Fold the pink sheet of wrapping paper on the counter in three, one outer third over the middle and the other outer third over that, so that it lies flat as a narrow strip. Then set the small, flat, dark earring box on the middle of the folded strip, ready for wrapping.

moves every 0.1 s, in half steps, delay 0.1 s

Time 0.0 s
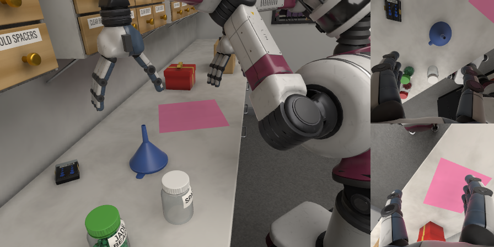C528 R537570465500600500415500448126t500425645i523574647m500574647r477574647e615513484 L466550383500600500585500552126t500576645i523426647m500426647r477426647e530508427

hold
R500502500 L500502500
Re501498498 L499502502e503496499
R499502502e500494494 L499502502e505492497
R500502500e501488490 Le508486494
Re501486490 Le509484492
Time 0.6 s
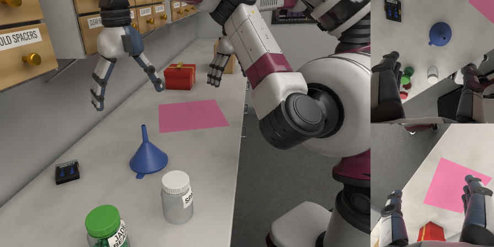C528 R537570465500600500415500448126t500425645i523574647m500574647r477574647e615512483 L466550383500600500585500552126t500576645i523426647m500426647r477426647e531507426

Re503484486 L499504502e511480491
R499504502e501482485 Le511478491
Re502478482 Le513474487
Re502478482 Le513474487
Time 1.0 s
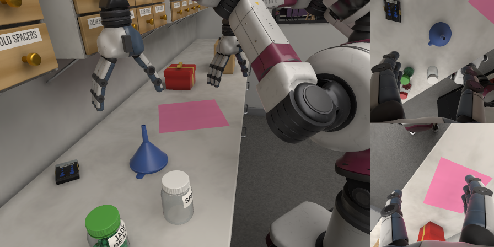C528 R537570465500600500415500448126t500425645i523574647m500574647r477574647e615507479 L466550383500600500585500552126t500576645i523426647m500426647r477426647e534502424

Re502480482 Le511474487
Re502478482 L499502502e511470485
Re499478483 L501498496e511472487
R501498498e501482485 Le508476490
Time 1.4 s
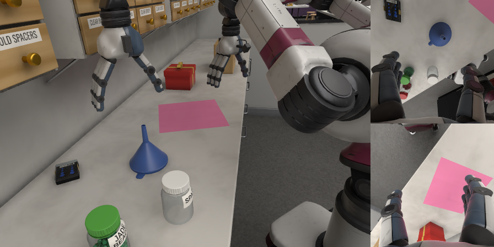C528 R537570465500600500415500448126t500425645i523574647m500574647r477574647e615503475 L467550383500600500585500552126t500576645i523426647m500426647r477426647e536496421

Re501480485 Le508474490
Re501478485 Le508472490
Re500482487 Le505476491
R500500500e499486491 L500500500e504482495
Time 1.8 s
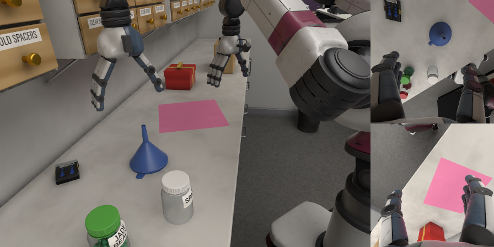C528 R537570465500600500415500448126t500425645i523574647m500574647r477574647e615499472 L467550383500600500585500552126t500576645i523426647m500426647r477426647e537490419

R499500502e500490494 Le503488497
R500496500e502488494 L500496500
Re501496498
Re500498500 Le501498498
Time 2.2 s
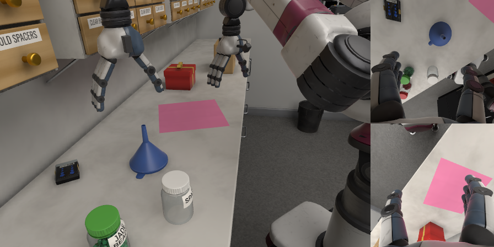C528 R537570465500600500415500448126t500425645i523574647m500574647r477574647e615497471 L466550383500600500585500552126t500576645i523426647m500426647r477426647e538488418

hold
hold
hold
hold
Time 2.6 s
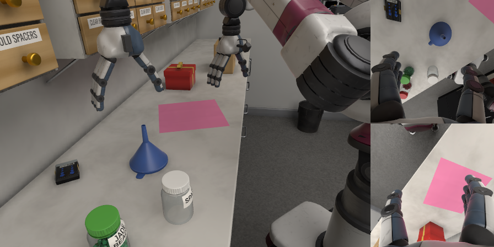C528 R537570465500600500415500448126t500425645i523574647m500574647r477574647e615497471 L466550383500600500585500552126t500576645i523426647m500426647r477426647e538488418

Le504480489
L500500500e510452470
Le511434453
Le510432444
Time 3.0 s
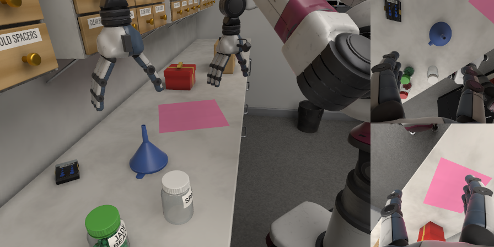C528 R537570465500600500415500448126t500425645i523574647m500574647r477574647e615497471 L466550383500600500585500552126t500576645i523426647m500426647r477426647e539480412

Le509436440
Le504440436
Le501444433
R508506501501504504500 L504500506500508500500e504452436
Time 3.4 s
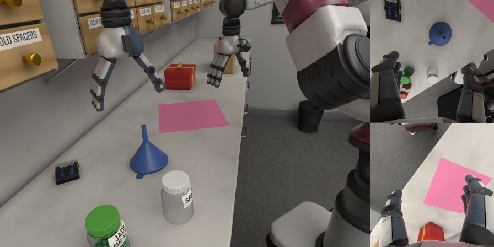C528 R537570465500600500415500448126t500425645i523574647m500574647r477574647e615497471 L466550383500600500585500552126t500576645i523426647m500426647r477426647e540467399

R536532506499518515500 L522504528500536500500e520466458
R566556511496532526500 L542504552500564500500
R583564515494538532500e608484557 L554504560500576500500
R585564511494538532500e601486544 L552506559500578500500
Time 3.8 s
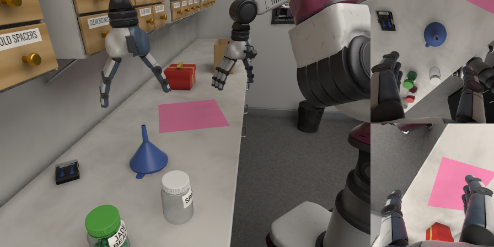C528 R546578467486599500408487463126t500425645i523574647m500574647r477574647e631494480 L472551390500600500598500522126t500576645i523426647m500426647r477426647e546461393

R580566508496538532500e586482527 L546510559500578500500
R578568507494538530500e568478512 L544514559501576498500
R572562505495534528500e549482506 L538514557501570498500
R567558501494530525500e552522526 L532516555499564497500
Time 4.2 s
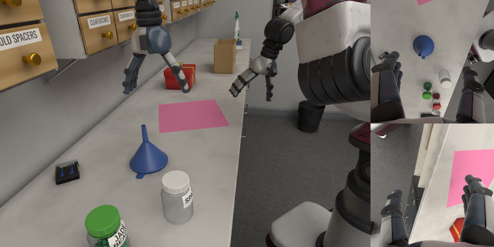C528 R563592469464593504407465490126t500425645i523574647m500574647r477574647e646490484 L482553403500600499594500465126t500576645i523426647m500426647r477426647e552458390

R559568488494528523500e566588560 L528520560497564497500e498500499
R551582479495528522500e571646572 L530526569495570496500e492508510
R534584467497526520500e549658556 L525532576493576496500e486516523
R517584455498522518500e515648532 L518538578493578496500
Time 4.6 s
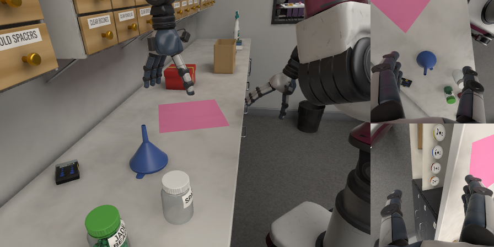C528 R575608466450586509414450511126t500425645i523574647m500574647r477574647e659515496 L489558417501600495564496423126t500576645i523426647m500426647r477426647e551460393

R500584456500514513500 L514542578491576497500
R491584465501508509500 L511542582491576497500
R480582477501504504500 L506542582491576497500
R475578481 L501542578490576499500
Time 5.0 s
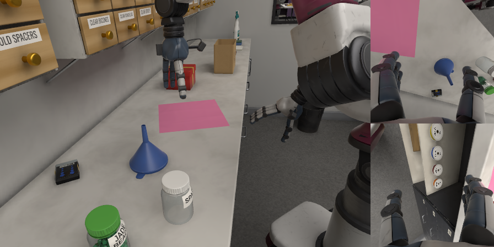C528 R575626458444582513420443519126t500425645i523574647m500574647r477574647e654540498 L492567434499599487511487401126t500576645i523426647m500426647r477426647e545468402

R477556488 L492542575491576501500
R491526497 L485540575492576504500
L480538573492576504500
L472538571492576506500e481550538
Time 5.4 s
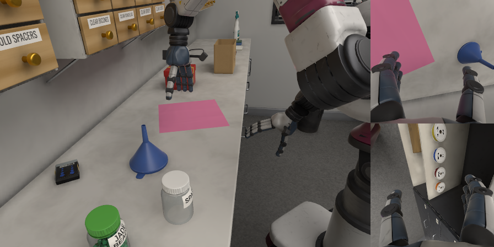C528 R571636456444582514420443519126t500425645i523574647m500574647r477574647e651546496 L489576451489598483456480413126t500576645i523426647m500426647r477426647e539478411

L463538568493576508500e482550536
L460536569495576509500
L457534566495576509500
L455536565495578509500
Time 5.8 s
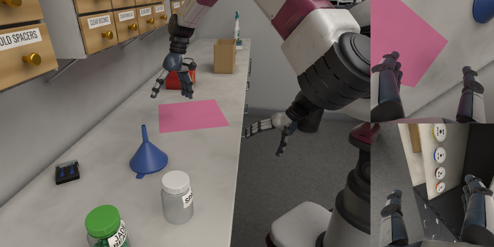C528 R571636456444582514420443519126t500425645i523574647m500574647r477574647e651546496 L481584466476596487417472452126t500576645i523426647m500426647r477426647e534489417

R498500499 L463548553497562508500
L479562533498538506500
L489552513501518504500
L497524503
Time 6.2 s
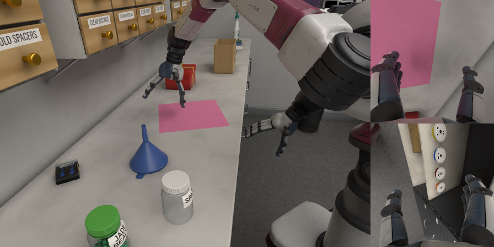C528 R571636456444582514420443519126t500425645i523574647m500574647r477574647e651546496 L475595475468595495406468488126t500576645i523426647m500426647r477426647e529499421

L500504500
hold
hold
L500504500
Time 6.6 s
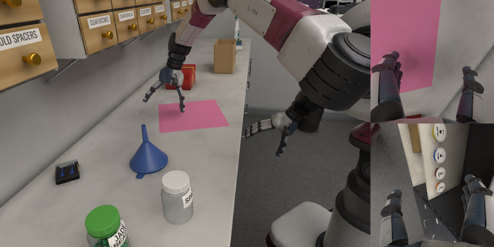C528 R571635456444582514420443519126t500425645i523574647m500574647r477574647e651546496 L475596476467594496406467489126t500576645i523426647m500426647r477426647e529499421

L500506500
L500510500
L498512499
L500512500
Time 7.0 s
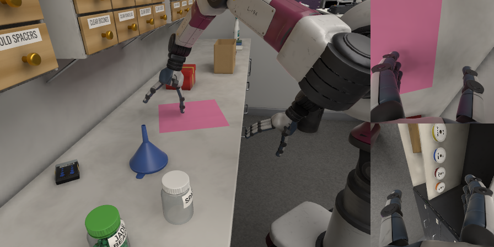C528 R571636456444582514420443519126t500425645i523574647m500574647r477574647e651546496 L475598476467594496406467488126t500576645i523426647m500426647r477426647e529500421

L500512500
L500512500
L500512500
L500510500
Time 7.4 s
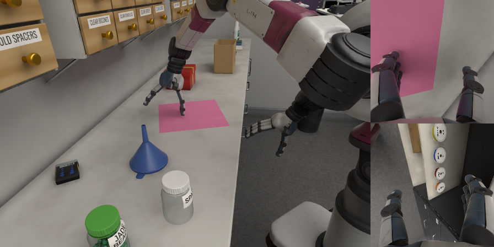C528 R571636456444582514420443519126t500425645i523574647m500574647r477574647e651546496 L474601476467594496406467488126t500576645i523426647m500426647r477426647e528502422

L500510500
L500500500
hold
hold
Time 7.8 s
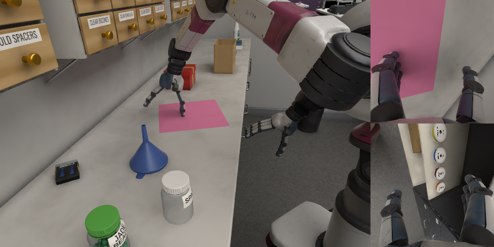C528 R571636456444582514420443519126t500425645i523574647m500574647r477574647e651546496 L474601476468595496406468488126t500576645i523426647m500426647r477426647e528502422

hold
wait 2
L500504500
L503506499500502500500
L522510499500508494500
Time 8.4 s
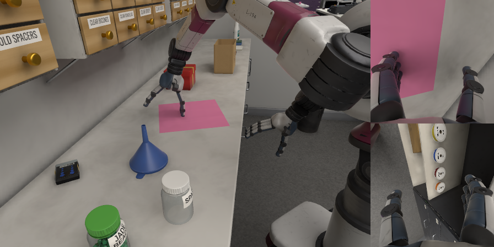C528 R571635456444582514420443519126t500425645i523574647m500574647r477574647e651546496 L475601476468595496406467488126t500576645i523426647m500426647r477426647e528502422

L542512495499514489500
L555514493498516487500
L561514493498518487500
L570516494499522485500
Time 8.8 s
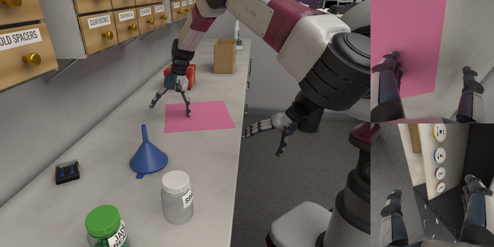C528 R571636456444582514420443519126t500425645i523574647m500574647r477574647e651546496 L484603475476597499403476498126t500576645i523426647m500427647r477426647e528498419

L576518494497524482500
L572518492497524482500m500499500
L564516492499522485500i500499500
L557514494498518487500
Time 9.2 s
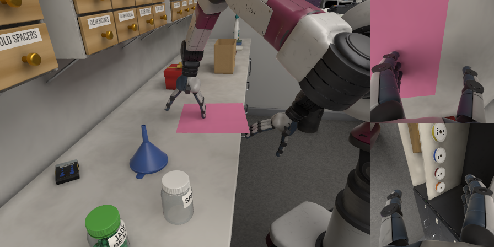C528 R571636456444582514420443519126t500425645i523574647m500574647r477574647e651546496 L499605474488599501402488515126t500576645i523426647m500426647r477426647e526494417

L546512494497514489500
L526508498499510496500
L509506499500504500500
Li500501500
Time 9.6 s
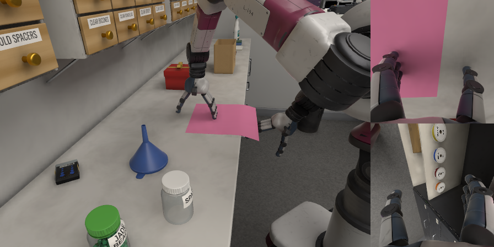C528 R571636456444582514420443519126t500425645i523574647m500574647r477574647e651546496 L506606473495600501403495523126t500576645i523425647m500426647r477426647e525494416

Lm500500499
hold
R503490499 L499504502499506502500i500501500
R511466497 L494504511499514502500
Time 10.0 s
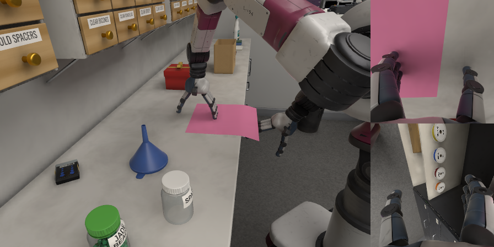C528 R571635455444582514420443519126t500425645i523574647m500574647r477574647e651546496 L506606473495600501403495525126t500576645i523425646m500426646r477426647e525495416

R514446496 L492504512499516502500
R511438497 L494504506502510501500i500502501m500500501
R507438498 Lm500501501
R500440500 Lr500502501
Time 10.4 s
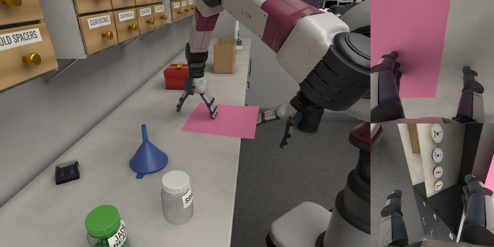C528 R574622455444582514420443519126t500425645i523574647m500574647r477574647e654536498 L506607475496600502405496532126t500576645i523425646m500425646r477425646e523496416

R493444502
R486448504 Li500503501
R475452504 Lm500502501r500503501
R466456508
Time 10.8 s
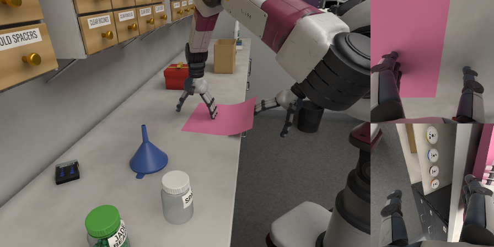C528 R571611455444582514420443519126t500425645i523574647m500574647r477574647e653526497 L506607475496600502405496532126t500576645i523425646m500425646r477425646e523496416

R454460510 Li500504502
R447468514
R442480515
R442498515
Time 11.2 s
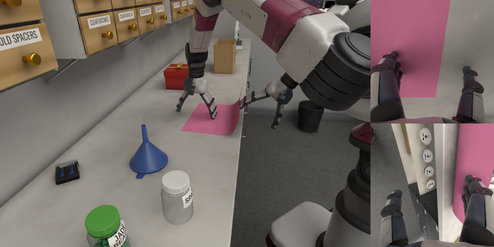C528 R560604458445582514420443519126t500425645i523574647m500574647r477574647e647519495 L506607475496600502405496532126t500576645i523425647m500426647r477426646e523496416

R448514512 Lr500502501
R458528511
R472536508
R486538504 Lm500502501
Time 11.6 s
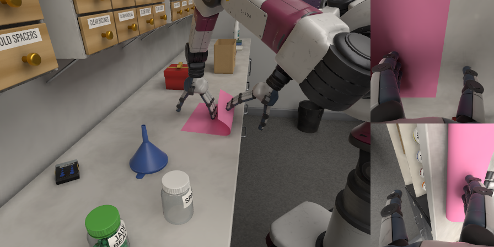C528 R551609460445582513420443519126t500425645i523574647m500574647r477574647e639522493 L506607475496600502405496532126t500576645i523425647m500426647r477426647e523496416

R497538503
R506536500 Li500504501
R511532497 L497502501
R512526496 L497498501
